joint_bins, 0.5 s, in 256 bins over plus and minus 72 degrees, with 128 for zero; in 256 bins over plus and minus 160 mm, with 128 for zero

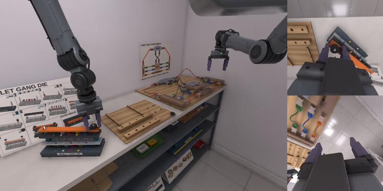R joints 29 -3 -4 74 -4 -104 9, 590 -188 258, 0 0 -100, 0 -100 0, 94. L joints -20 96 -65 114 -5 -18 -51, 75 502 133, 0 0 -100, -56 83 0, 39. Torso joints 788. Base. Camera -407 239 490, 91 8 -40, 8 -100 -2

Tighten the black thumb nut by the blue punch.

128 128 128 128 128 128 128 255 132 128 124 128 128 127 227 106 128 128 128 128
